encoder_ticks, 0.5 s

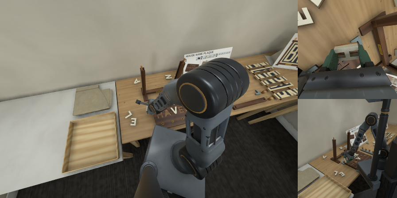R joints -48 20 144 -1 -10 -54, 296 266 853, 30 34 -89, 91 17 37, 55. Torso joints 486. Base. Head 17 60. Camera 3 185 1497, 48 14 -87, 28 -96 0
1499,2273,3682,2032,1930,1435,55,486,0,0,2048,2236,2731

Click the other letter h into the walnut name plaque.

1609,2329,3644,2060,2147,1141,46,486,0,0,2048,2235,2731
